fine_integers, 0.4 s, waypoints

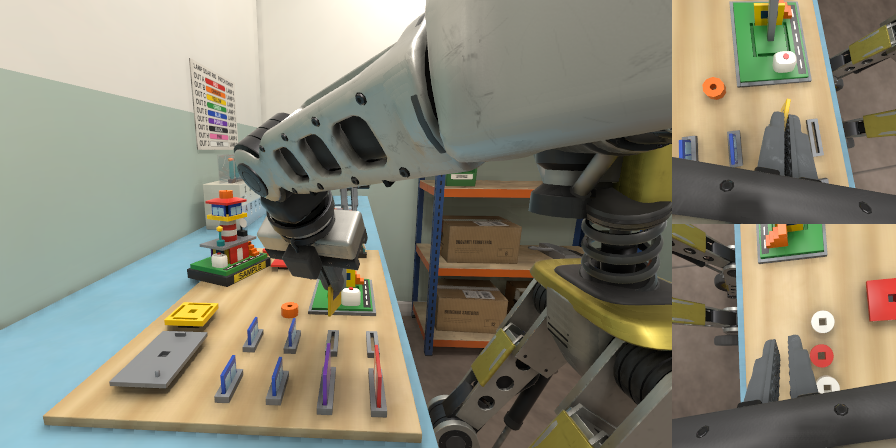R 380 -232 126, -8 49 -87, 98 17 0, 10. L 388 127 102, -17 -59 -79, -96 29 0, 3. Base. Camera 349 543 274, 8 -97 -22, -100 -8 0
38025,-23196,12594,-17403,-20736,-4642,1019,38815,12739,10241,15314,-20589,5231,270,0,0,0

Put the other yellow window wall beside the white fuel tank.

38028,-23200,12590,-17397,-20734,-4646,1019,38795,8470,11963,10405,-22967,3560,43,0,-2,-3
